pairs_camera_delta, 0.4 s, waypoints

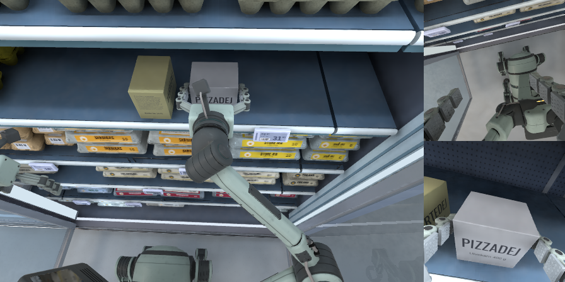R 6 -129 561, 5 -66 75, 100 3 -4, 116. L -444 123 590, 2 48 88, 100 3 -4, 116. Camera 1687, -2 -48 -88

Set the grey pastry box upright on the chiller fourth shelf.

R: position x=-2 y=+57 z=-33 rotation rx=+0.1 ry=+0.0 rz=+0.1
